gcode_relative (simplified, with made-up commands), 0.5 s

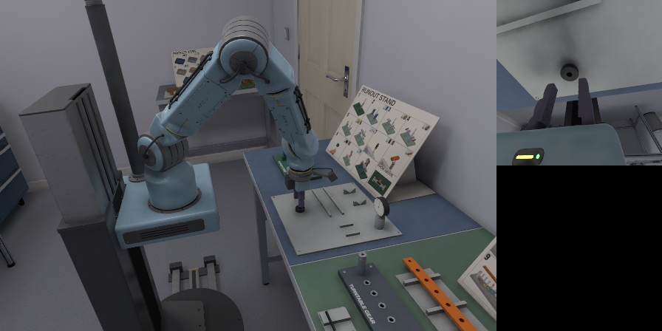R 433 -112 46, 0 0 -100, -2 -100 0, 35. Base. Camera 165 -891 611, 13 88 -46, 98 -19 -8

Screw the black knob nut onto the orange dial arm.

G91 G1 X3.1 Y-0.4 Z-20.8
